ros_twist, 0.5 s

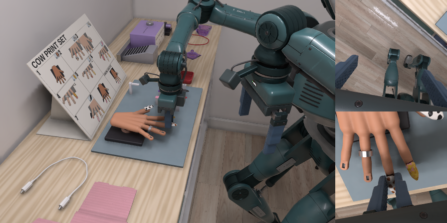R 483 -82 70, 1 0 -100, -40 -91 0, 14. L 367 219 277, 0 0 -100, 0 -100 0, 110. Base. Camera 635 644 666, -16 -78 -60, -98 19 1

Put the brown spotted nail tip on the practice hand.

right_twist: {linear: {x: 0.000, y: 0.000, z: -0.010}, angular: {x: 0.00, y: 0.00, z: 0.00}}
right_gripper: {position: 0.009}
left_twist: {linear: {x: 0.000, y: 0.000, z: 0.000}, angular: {x: 0.00, y: 0.00, z: 0.00}}
left_gripper: {position: 0.110}
cmd_vel: {linear: {x: 0.000, y: 0.000}, angular: {z: 0.000}}
